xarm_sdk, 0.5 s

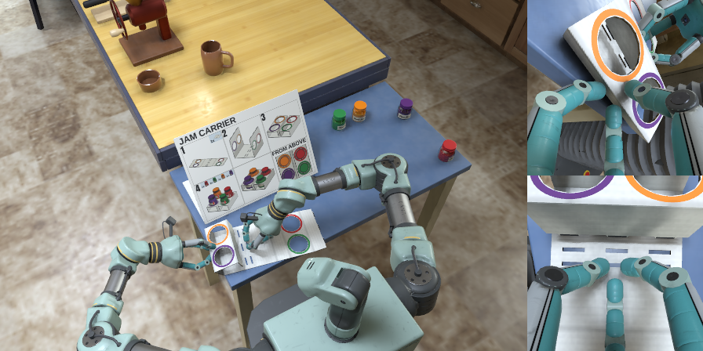R 463 6 843, 10 53 -84, 78 -56 -27, 15, tips 0 -15 147, 13 8 147, -14 8 146. L 491 132 853, -18 -90 -40, -8 -39 92, 22, tips 0 20 148, 16 -11 147, -15 -11 147. Base. Camera -232 274 2143, 55 -25 -79, -45 -89 -3
right.set_servo_cartesian([463.0, 6.5, 843.5, -162.5, -28.1, 45.7])
right.set_gripper_position(87)
right.move_thumb(0.0, -15.1, 146.6)
right.move_index(12.7, 7.6, 146.9)
right.move_middle(-13.8, 7.8, 146.3)
left.set_servo_cartesian([491.2, 132.3, 852.5, 113.7, -0.2, -11.3])
left.set_gripper_position(133)
left.move_thumb(0.0, 19.6, 147.6)
left.move_index(15.5, -10.8, 146.7)
left.move_middle(-15.4, -10.9, 146.8)
base.move(0.0, 0.0, 0.0)

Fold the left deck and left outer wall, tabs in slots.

right.set_servo_cartesian([461.6, 6.7, 836.1, -162.0, -27.9, 45.5])
right.set_gripper_position(163)
right.move_thumb(0.0, -15.0, 146.5)
right.move_index(13.0, 7.7, 147.0)
right.move_middle(-30.8, 15.7, 153.3)
left.set_servo_cartesian([490.4, 124.4, 857.6, 119.7, -0.2, -11.6])
left.set_gripper_position(119)
left.move_thumb(0.0, 17.3, 146.0)
left.move_index(16.5, -6.8, 146.7)
left.move_middle(-16.5, -6.8, 146.3)
base.move(0.0, 0.2, 0.0)
